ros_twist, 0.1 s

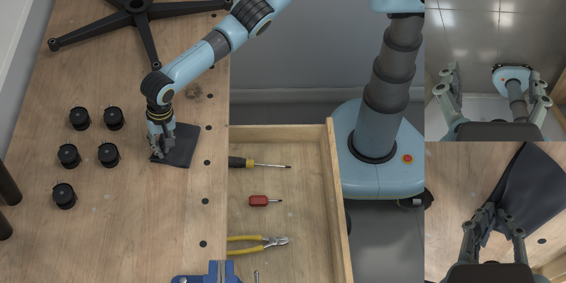R 486 -737 171, 7 -8 -99, -38 92 -10, 3. L 615 241 204, -1 0 -100, 0 -100 0, 104. Camera 1361 -504 1362, -60 -7 -80, -3 100 -6

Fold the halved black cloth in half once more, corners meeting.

right_twist: {linear: {x: 0.010, y: -0.012, z: 0.024}, angular: {x: 0.00, y: 0.00, z: 0.00}}
right_gripper: {position: 0.005}
left_twist: {linear: {x: 0.000, y: 0.000, z: 0.000}, angular: {x: 0.00, y: 0.00, z: 0.00}}
left_gripper: {position: 0.104}
